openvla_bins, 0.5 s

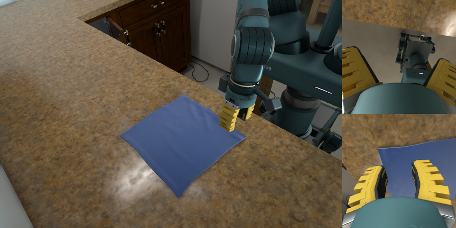R 164 14 613, 0 76 65, -75 43 -51, 41. L 422 -20 421, 9 70 71, -69 -47 55, 87. Camera 550, -9 -70 -71

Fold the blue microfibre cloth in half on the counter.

143 119 136 134 133 128 116 128 128 128 128 128 128 254
